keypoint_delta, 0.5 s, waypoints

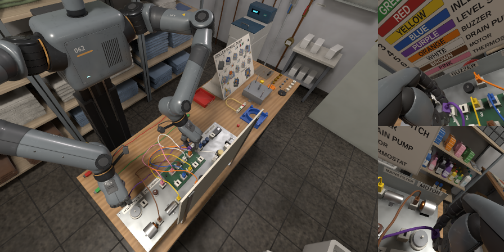R -181 722 196, 5 100 2, 49 -1 -87, 1, tips 15 35 123, 25 59 125, 6 45 64, -14 43 57. L 59 701 418, 1 100 -2, -93 2 37, 2, tips 15 -34 123, 25 -59 124, 6 -46 63, -14 -43 56. Base. Camera 858, 6 79 60, 100 -8 0

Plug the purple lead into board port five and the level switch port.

R500511460564478559560481567t508520493i498478490m500500500r500499500 L495519432449480429441484433t504481493i498519492m500500500r500500500 B500500500
